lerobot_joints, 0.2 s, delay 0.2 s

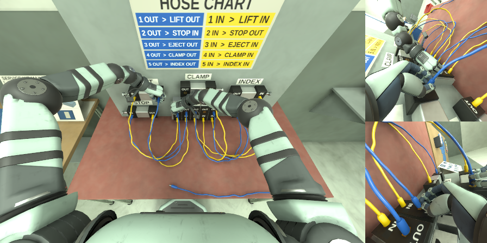R joints 92 4 50 52 11 -28 -115, 628 35 938, 36 3 -93, -9 100 0, 0, tips 11 41 100, 20 45 104, 6 47 106, -8 34 52. L joints 113 26 46 71 17 -40 -113, 615 127 1054, 25 0 -97, -1 100 0, 7, tips 13 -28 104, 20 -48 106, 4 -48 105, -8 -37 47. Torso joints 823. Base. Head 0 54. Camera 126 2 1547, 58 0 -81, 0 -100 0
{"right_j1.pos": 92.0, "right_j2.pos": 3.6, "right_j3.pos": 50.3, "right_j4.pos": 52.1, "right_j5.pos": 11.0, "right_j6.pos": -27.7, "right_j7.pos": -115.3, "right_grip.pos": 0, "right_thumb_x.pos": 10.7, "right_thumb_y.pos": 40.8, "right_thumb_z.pos": 99.6, "right_index_x.pos": 19.9, "right_index_y.pos": 45.2, "right_index_z.pos": 104.0, "right_middle_x.pos": 5.7, "right_middle_y.pos": 46.7, "right_middle_z.pos": 105.5, "right_ring_x.pos": -8.2, "right_ring_y.pos": 34.2, "right_ring_z.pos": 51.5, "left_j1.pos": 112.6, "left_j2.pos": 26.3, "left_j3.pos": 45.8, "left_j4.pos": 70.9, "left_j5.pos": 17.1, "left_j6.pos": -39.8, "left_j7.pos": -112.8, "left_grip.pos": 9, "left_thumb_x.pos": 13.0, "left_thumb_y.pos": -28.2, "left_thumb_z.pos": 103.9, "left_index_x.pos": 19.8, "left_index_y.pos": -48.0, "left_index_z.pos": 105.8, "left_middle_x.pos": 4.1, "left_middle_y.pos": -48.1, "left_middle_z.pos": 104.6, "left_ring_x.pos": -8.4, "left_ring_y.pos": -36.6, "left_ring_z.pos": 46.7, "t1.pos": 823.2, "forward.pos": 0.0, "left.pos": 0.0, "turn_left.pos": 0.0, "pan.pos": 0.1, "tilt.pos": 54.3}

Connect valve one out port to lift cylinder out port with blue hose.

{"right_j1.pos": 91.6, "right_j2.pos": 3.3, "right_j3.pos": 50.0, "right_j4.pos": 51.4, "right_j5.pos": 11.3, "right_j6.pos": -28.1, "right_j7.pos": -115.3, "right_grip.pos": 0, "right_thumb_x.pos": 13.1, "right_thumb_y.pos": 33.5, "right_thumb_z.pos": 103.0, "right_index_x.pos": 19.4, "right_index_y.pos": 46.8, "right_index_z.pos": 104.5, "right_middle_x.pos": 5.2, "right_middle_y.pos": 44.7, "right_middle_z.pos": 104.0, "right_ring_x.pos": -8.2, "right_ring_y.pos": 34.2, "right_ring_z.pos": 52.8, "left_j1.pos": 112.3, "left_j2.pos": 26.0, "left_j3.pos": 45.7, "left_j4.pos": 69.9, "left_j5.pos": 17.0, "left_j6.pos": -40.0, "left_j7.pos": -112.9, "left_grip.pos": 0, "left_thumb_x.pos": 15.5, "left_thumb_y.pos": -54.2, "left_thumb_z.pos": 91.7, "left_index_x.pos": 17.2, "left_index_y.pos": -34.6, "left_index_z.pos": 100.4, "left_middle_x.pos": 3.9, "left_middle_y.pos": -35.9, "left_middle_z.pos": 97.6, "left_ring_x.pos": -8.4, "left_ring_y.pos": -36.7, "left_ring_z.pos": 46.7, "t1.pos": 823.0, "forward.pos": 0.0, "left.pos": 0.0, "turn_left.pos": 0.0, "pan.pos": 0.1, "tilt.pos": 54.2}
